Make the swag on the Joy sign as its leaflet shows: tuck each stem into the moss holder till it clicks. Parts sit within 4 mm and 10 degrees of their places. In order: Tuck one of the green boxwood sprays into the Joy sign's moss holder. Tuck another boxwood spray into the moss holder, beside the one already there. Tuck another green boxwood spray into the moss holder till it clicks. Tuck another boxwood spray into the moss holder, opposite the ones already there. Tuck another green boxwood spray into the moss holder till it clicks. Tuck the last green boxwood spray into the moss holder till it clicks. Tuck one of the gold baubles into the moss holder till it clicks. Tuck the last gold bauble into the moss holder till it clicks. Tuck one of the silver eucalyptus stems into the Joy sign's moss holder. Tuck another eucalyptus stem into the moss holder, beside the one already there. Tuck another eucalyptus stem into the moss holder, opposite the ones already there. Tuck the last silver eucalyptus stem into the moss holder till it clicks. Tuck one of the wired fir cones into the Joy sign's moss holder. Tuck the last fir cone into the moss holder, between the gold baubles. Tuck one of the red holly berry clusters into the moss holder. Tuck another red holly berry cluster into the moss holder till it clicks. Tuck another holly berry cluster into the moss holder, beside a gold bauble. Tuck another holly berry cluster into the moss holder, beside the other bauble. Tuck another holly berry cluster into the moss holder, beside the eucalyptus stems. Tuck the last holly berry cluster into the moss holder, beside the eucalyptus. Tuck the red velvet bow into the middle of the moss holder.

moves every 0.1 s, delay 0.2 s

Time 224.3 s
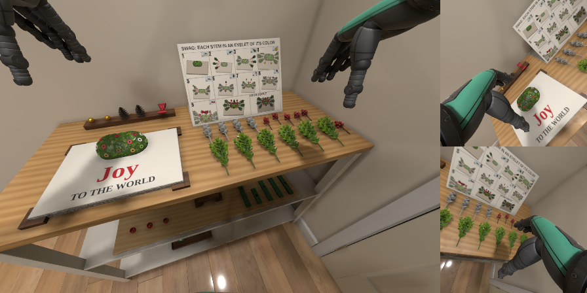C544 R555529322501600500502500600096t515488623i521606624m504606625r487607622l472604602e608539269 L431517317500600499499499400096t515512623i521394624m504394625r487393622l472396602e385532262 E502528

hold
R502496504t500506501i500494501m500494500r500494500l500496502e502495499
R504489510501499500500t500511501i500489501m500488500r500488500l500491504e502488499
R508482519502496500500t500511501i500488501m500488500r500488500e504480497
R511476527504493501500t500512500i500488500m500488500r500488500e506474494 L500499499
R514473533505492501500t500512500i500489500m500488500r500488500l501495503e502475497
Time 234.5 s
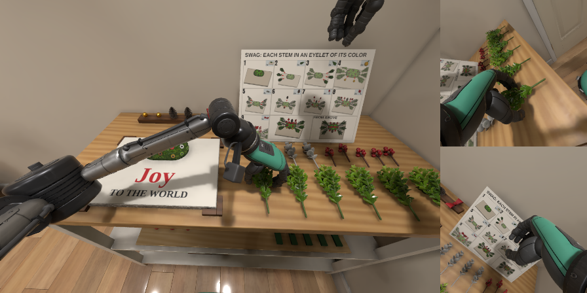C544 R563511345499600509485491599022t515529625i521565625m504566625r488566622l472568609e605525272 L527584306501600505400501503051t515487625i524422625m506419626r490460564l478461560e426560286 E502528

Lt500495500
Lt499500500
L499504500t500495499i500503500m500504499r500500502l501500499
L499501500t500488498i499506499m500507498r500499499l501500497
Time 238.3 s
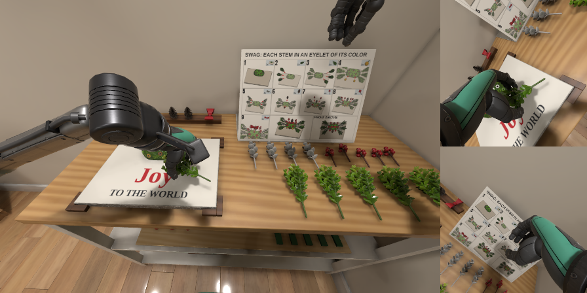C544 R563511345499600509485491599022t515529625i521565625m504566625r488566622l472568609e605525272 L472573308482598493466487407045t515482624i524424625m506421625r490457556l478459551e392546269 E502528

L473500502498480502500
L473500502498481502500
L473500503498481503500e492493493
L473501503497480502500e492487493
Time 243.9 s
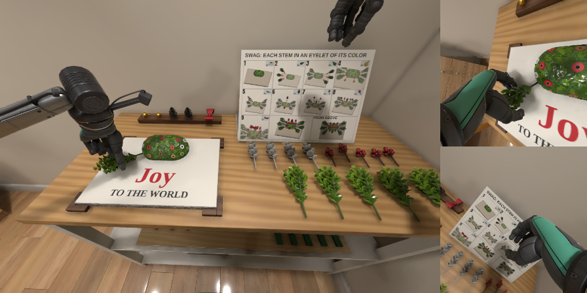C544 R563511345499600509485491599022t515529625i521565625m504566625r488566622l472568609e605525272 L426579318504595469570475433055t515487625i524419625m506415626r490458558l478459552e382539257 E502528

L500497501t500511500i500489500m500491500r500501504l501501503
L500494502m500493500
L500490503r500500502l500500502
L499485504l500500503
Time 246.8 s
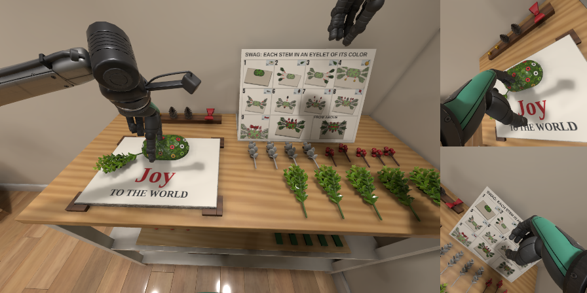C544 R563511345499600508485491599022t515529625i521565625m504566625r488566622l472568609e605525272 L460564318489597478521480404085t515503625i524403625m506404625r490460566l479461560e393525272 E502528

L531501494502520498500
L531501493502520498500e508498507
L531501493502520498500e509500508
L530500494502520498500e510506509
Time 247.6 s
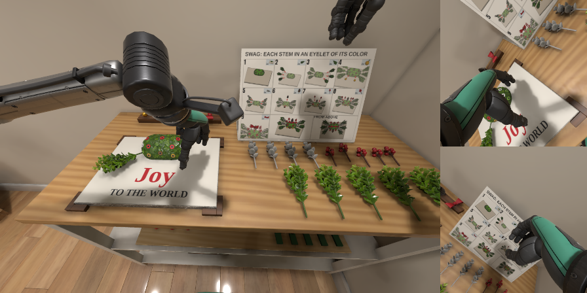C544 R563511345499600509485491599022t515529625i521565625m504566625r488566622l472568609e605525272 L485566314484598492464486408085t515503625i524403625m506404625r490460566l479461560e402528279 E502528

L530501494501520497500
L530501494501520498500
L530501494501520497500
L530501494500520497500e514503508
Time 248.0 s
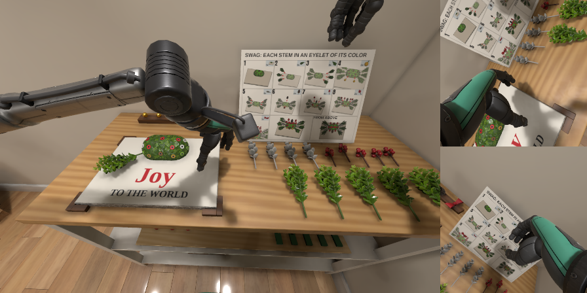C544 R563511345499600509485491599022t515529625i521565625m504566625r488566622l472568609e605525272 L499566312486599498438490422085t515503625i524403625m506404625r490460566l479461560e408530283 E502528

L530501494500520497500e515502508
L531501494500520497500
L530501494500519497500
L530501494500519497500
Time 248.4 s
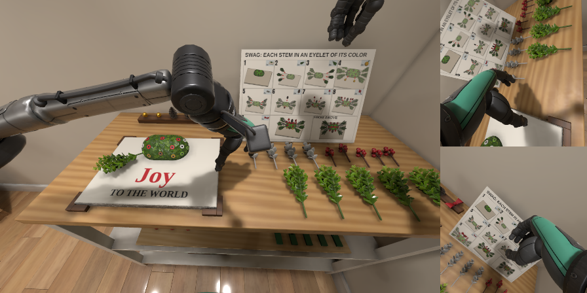C544 R563511345499600509485491599022t515529625i521565625m504566625r488566622l472568609e605525272 L511567310490599502418493444085t515503625i524403625m506404625r490460566l479461560e414531287 E502528

L530501495500520497500
L530501495499520497500
L530502495499520497500
L533502494499520497500
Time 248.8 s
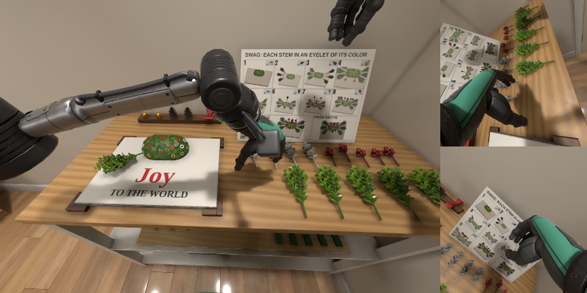C544 R563511345499600509485491599022t515529625i521565625m504566625r488566622l472568609e605525272 L524567308494600504405496469085t515503625i524403625m506404625r490460566l479461560e423534290 E502528

L535504493499519497500
L538506493499514498500e534500505
L537509494500509499500e533496504
L526512496501505499500e522499502
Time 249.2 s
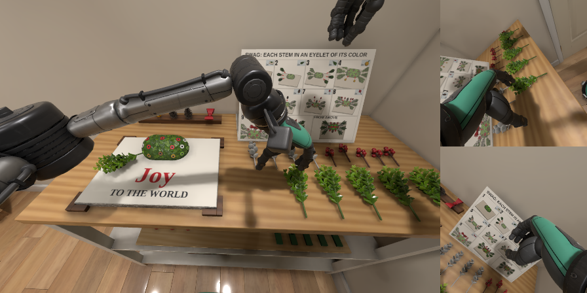C544 R563511345499600509485491599022t515529625i521565625m504566625r488566622l472568609e605525272 L539569306499600503400499497085t515503625i524403625m506404625r490460566l479461560e437537293 E502528

L512515498
L503510500
hold
hold
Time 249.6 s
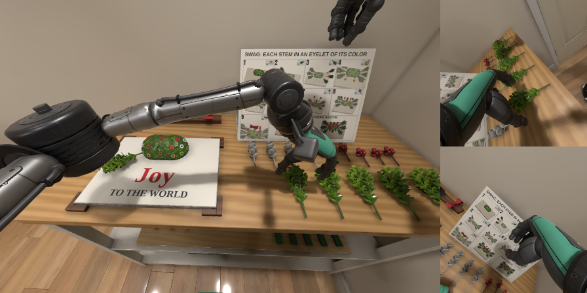C544 R563511345499600508485491599022t515529625i521565625m504566625r488566622l472568609e605525272 L548574305500600504400500503085t515503625i524403625m506403625r490460566l479461560e443537293 E502528

hold
hold
L499500500
hold
hold
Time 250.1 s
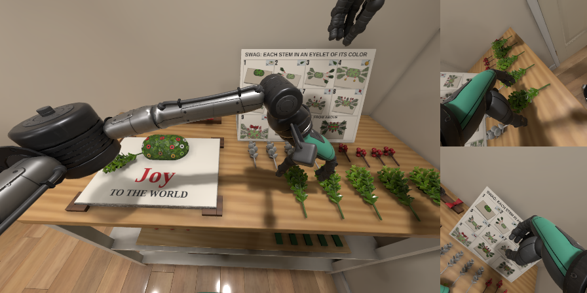C544 R563511345499600509485491599022t515529625i521565625m504566625r488566622l472568609e605525272 L548574305500600504400500503085t515503625i524403625m506403625r490460566l479461560e443537294 E502528

L500508500
L501517500499499500500
L501522500
L500521500
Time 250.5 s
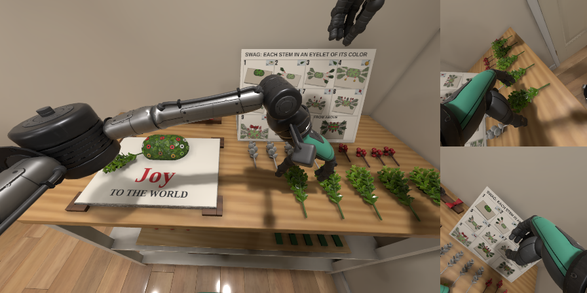C544 R563511345499600509485491599022t515529625i521565625m504566625r488566622l472568609e605525272 L548578305500600503400500503085t515503625i524403625m506403625r490460566l479461560e442539293 E502528

L500516500
L500511500
hold
L500502500
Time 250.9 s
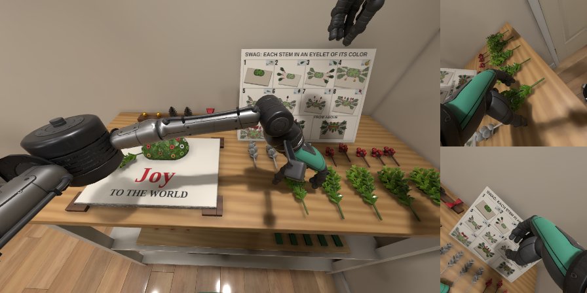C544 R563511345499600509485491599022t515529625i521565625m504566625r488566622l472568609e605525272 L548585305500600503400500502085t515503625i524403625m506404625r490460566l479461560e442543293 E502528

hold
Lt500496500i500505500m500505500
hold
Lt500496500i500505500m500505500
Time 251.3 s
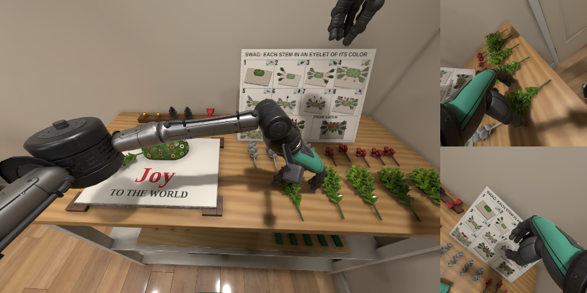C544 R563511345499600509485491599022t515529625i521565625m504566625r488566622l472568609e605525272 L548586305500600503400500502084t515503625i524403625m506404625r490460566l479461560e442543293 E502528

Lt500497500i500505500m500505500
Lt500496500i500505500m500505500
Li500505500m500505500
Lt500497500i500505500m500505500
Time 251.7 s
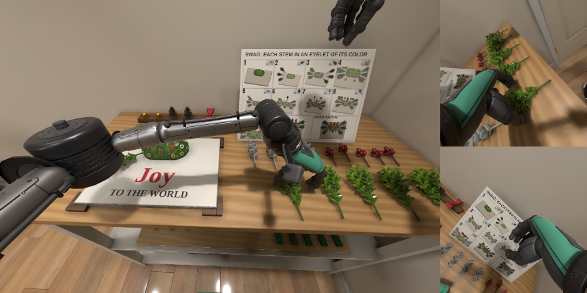C544 R563511345499600509485491599022t515529625i521565625m504566625r488566622l472568609e605525272 L548586305500600503400500502072t515498625i524411625m506411625r490460566l479461560e442543293 E502528

Lt500497500i500505500m500505500
Lt500497500i500505500m500505500
Lt500496500i500505500m500505500
Li500505500m500505500
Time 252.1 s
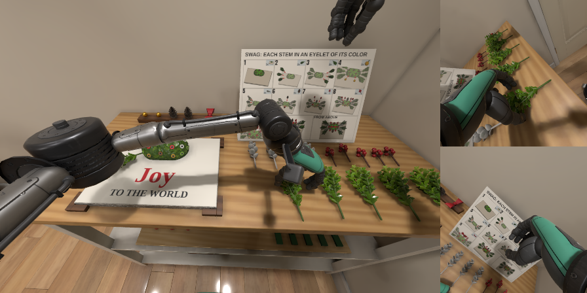C544 R563511345499600509485491599022t515529625i521565625m504566625r488566622l472568609e605525272 L548586305500600503400500502062t515494625i524417625m506417625r490460566l479461560e442543293 E502528

Lt500496500i500505500m500505500
Lt500496500i500505500m500505500
Lt500496500i500505500m500505500
Lt500496500i500505500m500505500
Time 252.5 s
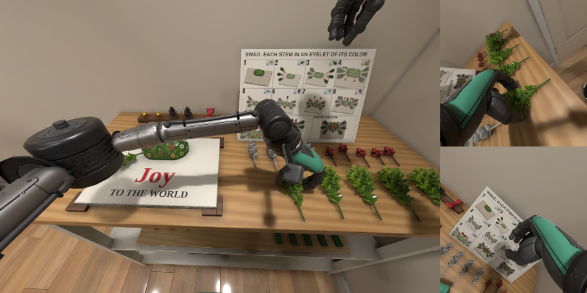C544 R563511345499600509485491599022t515529625i521565625m504566625r488566622l472568609e605525272 L548586305500600503400500502050t515489625i524424625m506424625r490460566l479461560e442543293 E502528

Lt500495500i500505500m500505500
Lt500495500i500505500m500505500
Lt500499500i500501500m500505500
L500498499t501493499i500503499m500502499l500500499
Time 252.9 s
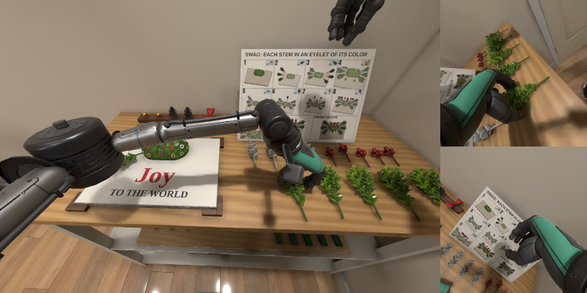C544 R563511345499600509485491599022t515529625i521565625m504566625r488566622l472568609e605525272 L548586305500600503400500502042t515486625i524429626m506429626r490460566l479461560e442543293 E502528

L500495499t501486498i499506499m500505498r500500497l500500497
L500491500t501480497i499508498m500507497
L499486500t501483497i499509498r500500497l501500497
L499482500t501488498m500507498r500500497l501499498
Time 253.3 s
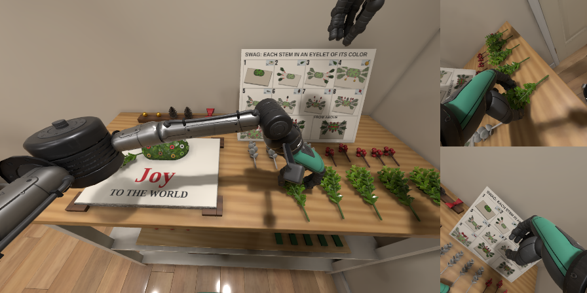C544 R563511345499600509485491599022t515529625i521565625m504566625r488566622l472568609e605525272 L548584305500600503400500502038t515483624i524429626m506431625r490460564l479461557e442542293 E502528

L500479500l501499498e500487501
L500480500r500500497l500500498
L500483499l500500498
L500489499t502487498m500505498r500499497l500500498
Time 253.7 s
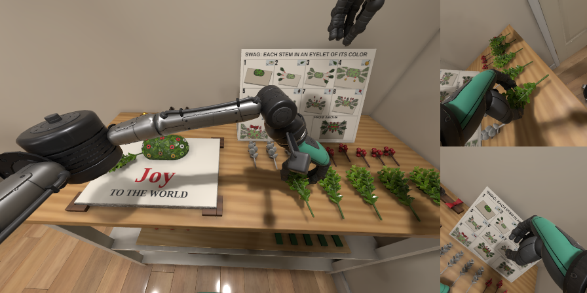C544 R563511345499600509485491599022t515529625i521565625m504566625r488566622l472568609e605525272 L548577305500600503400500502038t514484624i524430625m506431625r490460561l479460555e443538293 E502528

hold
Lr500499498l500499498
hold
hold
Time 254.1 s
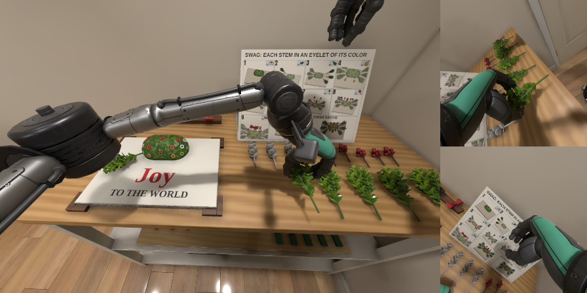C544 R563511345499600508485491599022t515529625i521565625m504566625r488566622l472568609e605525272 L548573305500600503400500502038t515484624i524430625m506432625r490459557l479459552e443537294 E502528

Lr499499499l500499499
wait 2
E492502
E471508
E447515
E436518
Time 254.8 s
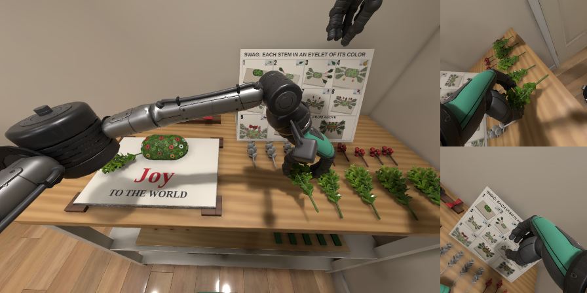C544 R560511347499600509482491598022t515529625i521565625m504566625r488566622l472568609e604525275 L546573307500600503400500499038t515484624i524430625m506432625r490458556l478458551e441537292 E500528

E448515
hold
hold
hold
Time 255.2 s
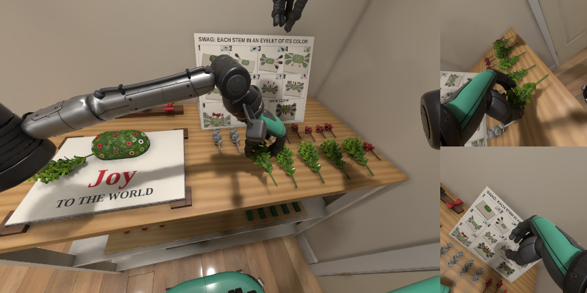C548 R531510358497600508461491592022t515529625i521565625m504566625r488566622l472568609e590524298 L527572316499600503403500477038t515484624i524430625m506432625r490458556l478458551e428536278 E487532

hold
hold
hold
L494492500500499500500
L486484499500498500500
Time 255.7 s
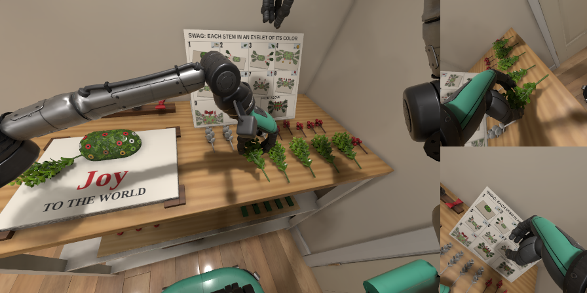C548 R530510358497600508460491591022t515529625i521565625m504566625r488566622l472568609e590524298 L526572316499600503403500476038t515484624i524430625m506432625r490458556l478458551e427536277 E486532

L474478498500495501500
L464478498500492502500
L454481498500487502500t502486498r500499499e464487484
L448488498500484503500t502484498i499510498m500506498e460488479
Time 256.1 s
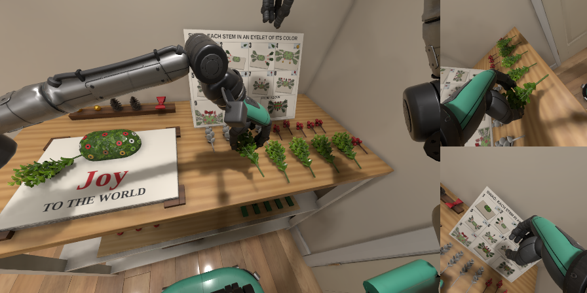C548 R530510358497600508460491591022t515529625i521565625m504566625r488566622l472568609e590524298 L516564315498600503405499470038t515484624i524430625m506432625r490458556l478458551e419532274 E486532

L445493497499482504500t502482497m500507498e461491476
L445495497499481504500i498511498e463493474
L444498497498480504500e465495472
L444499498498480504500e468496471
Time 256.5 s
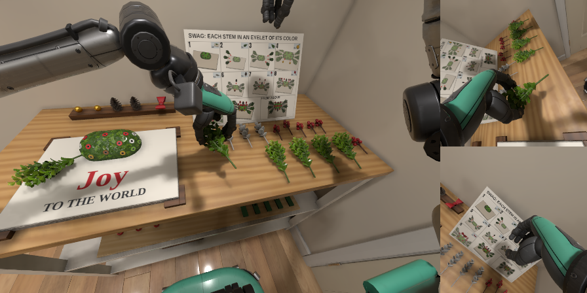C548 R530510358497600508460491591022t515529625i521565625m504566625r488566622l472568609e590524298 L491560313493600501417495444037t515483624i524430626m506432625r490457556l478458551e403528264 E486532

L444499498498481504500e470497469
L444500497498481504500e474497469
L444500498498480504500e476497468
L444500498497480503500e479497468
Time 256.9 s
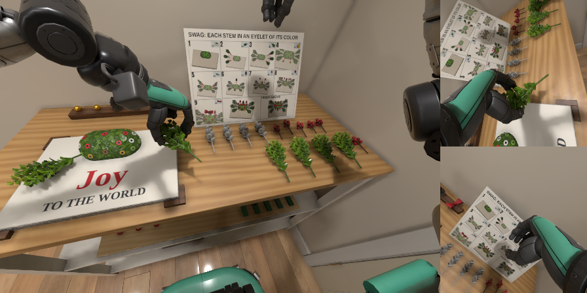C548 R530509358497600508460491591022t515529625i521565625m504566625r488566622l472568609e590524298 L467560312488599496437489423037t515483624i524430626m506432625r490457556l478458551e390527251 E486532

L444500498497481503500
L444500498497481503500
L444500498497481503500
L444499498497480503500
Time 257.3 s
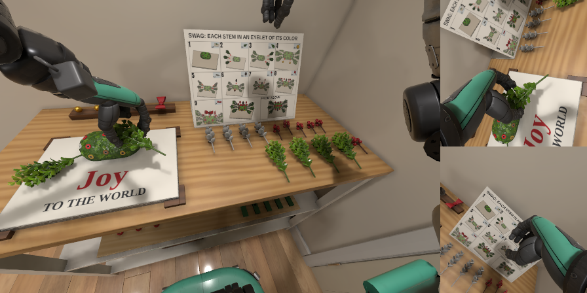C548 R530510358497600508460491591022t515529625i521565625m504566625r488566622l472568609e590524298 L444560310487599489461484409037t515483624i524430626m506432625r490457556l478458551e382527238 E486532

L444499498497480503500
L444500498497481503500
L444501498496481502500
L444501498496481502500e495498481
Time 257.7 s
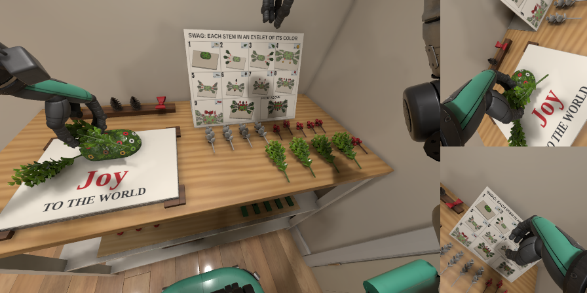C548 R530510358497600508460491591022t515529625i521565625m504566625r488566622l472568609e590524298 L420560309488597481488479403037t515483624i524430626m506432625r490457556l478458551e378528227 E486532

L444503498497481502500t501484497m500506498
L445505498497481502500t501482497i499511497m500507498
L446512498497483501500
L450518498497486501500
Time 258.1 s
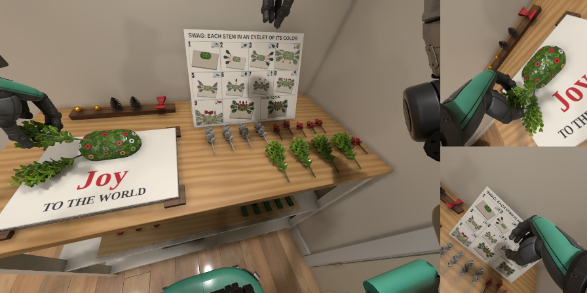C548 R530510358497600508460491591022t515529625i521565625m504566625r488566622l472568609e590524298 L400562307493596474513475404037t515483624i524430626m506432625r490457556l478458551e377528220 E486532

L462525499498491501500t502482497
L476528501499495501500
L494522503t502484498m499506498
L507513505t502487498i499508498m499504498
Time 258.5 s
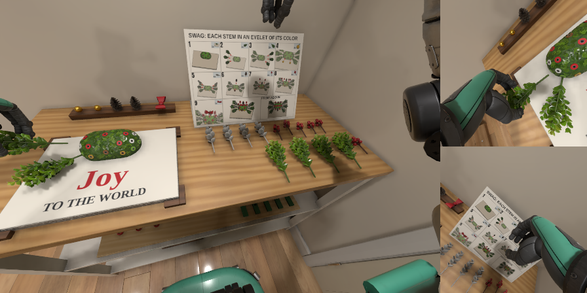C548 R530510358497600508460491591022t515529625i521565625m504566625r488566622l472568609e590524298 L383571307497595470527472408037t515483624i524430626m507432625r490457556l478458551e376530217 E486532

L509505504
Lm500504499
hold
hold
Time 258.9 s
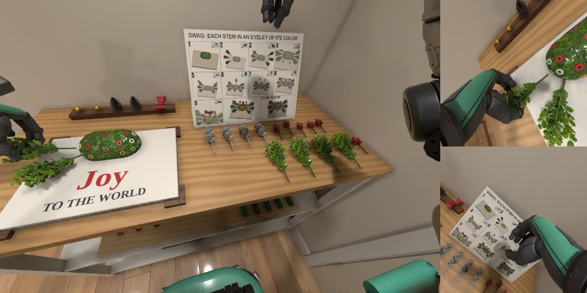C548 R530510358497600508460491591022t515529625i521565625m504566625r488566622l472568609e590524298 L385575308496595470527472408037t515483624i524430625m506432625r490457556l478458551e376531218 E486532

hold
hold
L501503500501500497500
L502506501502501495500
L502505501
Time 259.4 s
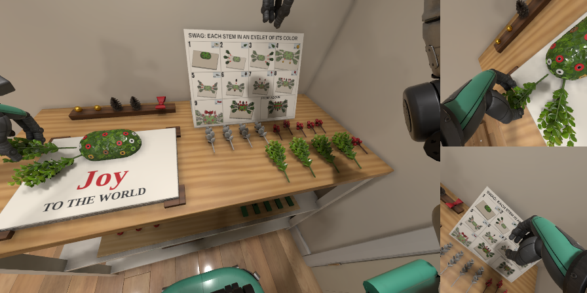C548 R530510358497600508460491591022t515529625i521565625m504566625r488566622l472568609e590524298 L385575308496595470527472408037t515483624i524430625m506432625r490457556l478458551e376531218 E486532

L503502501
L503500501
L504500501
L504500501
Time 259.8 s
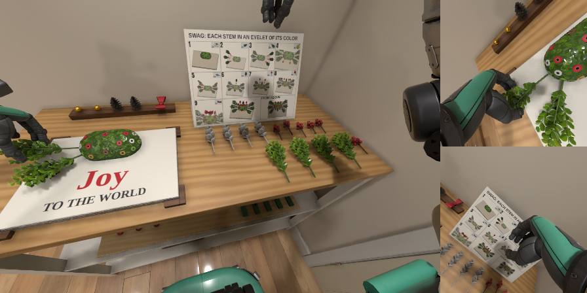C548 R530510358497600508460491591022t515529625i521565625m504566625r488566622l472568609e590524298 L386577309500596471525472407037t515483624i524430625m506432625r490457556l478458551e376532217 E486532

L503501501
L502500500
hold
hold
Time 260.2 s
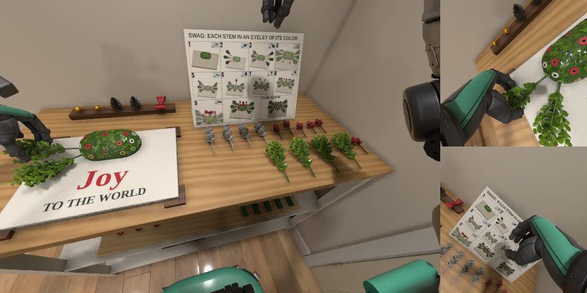C548 R530510358497600508460491591022t515529625i521565625m504566625r488566622l472568609e590524298 L388577309500596471525472407037t515483624i524430625m506432625r490457556l478458551e376532218 E486532

hold
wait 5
L503500500
L506501501
L507501502
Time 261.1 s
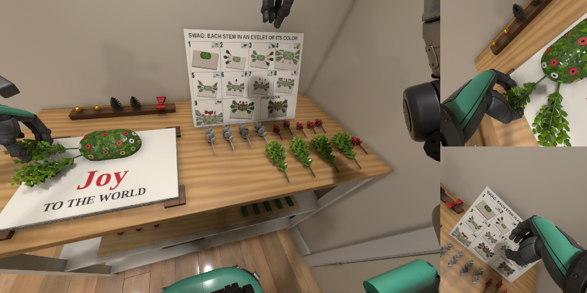C548 R530510358497600508460491591022t515529625i521565625m504566625r488566622l472568609e590524298 L388577309500596471525472407037t515483624i524430625m506432625r490457556l478458551e376532218 E486532

L506501502t502486498i498510498m500506498
L505500501t502484498i498511498
L504500501
Lt503483497i499512497m500507497
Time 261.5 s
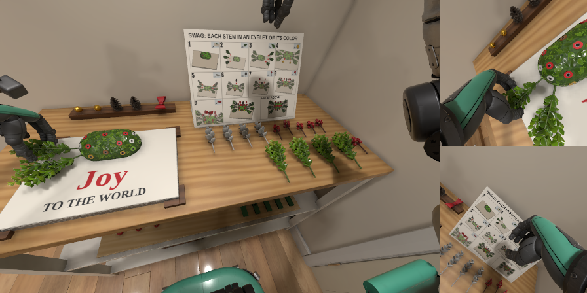C548 R530510358497600508460491591022t515529625i521565625m504566625r488566622l472568609e590524298 L390578310500596471526472407037t515483624i524430626m506432625r490457556l478458551e376532219 E486532

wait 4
L502499499
L501499499t503487498i499509498m500505498
Lt501496500i499503500m500502500
Lt500501500i500499500m500499500
Lt500501500m500499500
Lt500502500i500499500m500498500
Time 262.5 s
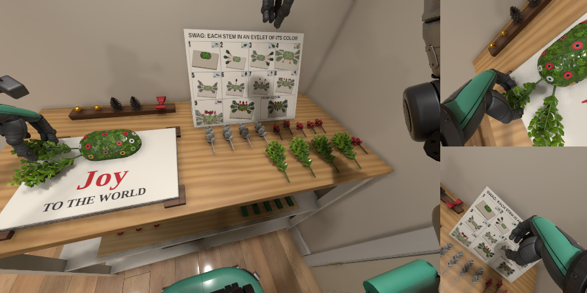C548 R530510358497600508460491591022t515529625i521565625m504566625r488566622l472568609e590524298 L390578310500596471525472407040t514484624i524428626m506430626r490457556l478458551e376532219 E486532

Lt500503500i500498500m500498500
Lt500506500i500494500m500493500r500501501l500501501
Lt501506500i500490499m501488499r500501502
Lt501502500i500493499m501488499r500502506l501502505
Lt501499500m501495500r500501504l501501504
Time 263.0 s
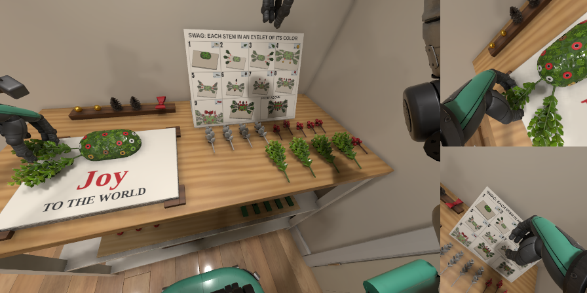C548 R530510358497600508460491591022t515529625i521565625m504566625r488566622l472568609e590524298 L391578310500596471525472407052t514489624i524421626m506423626r490458557l478459551e376532219 E486532

Lt501500500i500498500m500498500l501501506
L500498500t500506500i500493500m500494500r500500502
L500497500t500510500i500490500m500490500l500501503
L500494502t500509500m500492500r500500502l500500502e500495501
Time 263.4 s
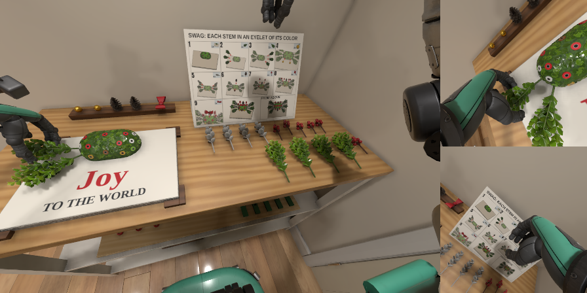C548 R530510358497600508460491591022t515529625i521565625m504566625r488566622l472568609e590524298 L391578310500596471525472407058t515489624i524417625m507416625r490459561l479460557e376532219 E486532

L501490503r500500502
L502485505r500500502
L502481506r500500502
L502478507r500500502
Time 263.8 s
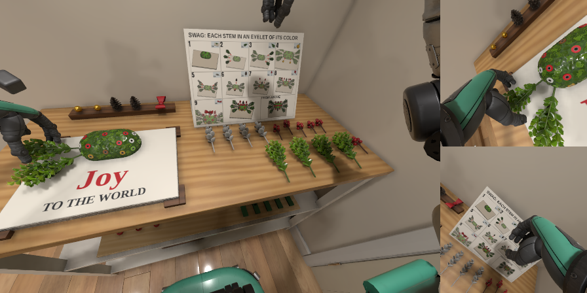C548 R530510358497600508460491591022t515529625i521565625m504566625r488566622l472568609e590524298 L391574311500596471525472407076t515499624i524408625m507407625r490459564l478461559e377530221 E486532

L502477507
L502481506
L502486505
L501491502
